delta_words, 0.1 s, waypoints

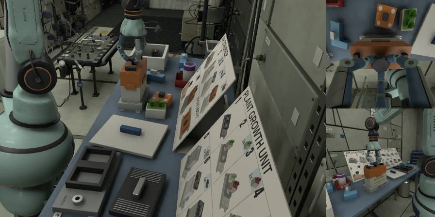R -96 394 1033, 0 100 0, -60 0 -80, 32, tips 0 -25 145, 21 11 145, -20 13 145. Base. Camera 573, 2 51 86, 100 -3 0

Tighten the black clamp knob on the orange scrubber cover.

R right 0 cw 1 open 5t500496500i503502500m497502500 B500500500
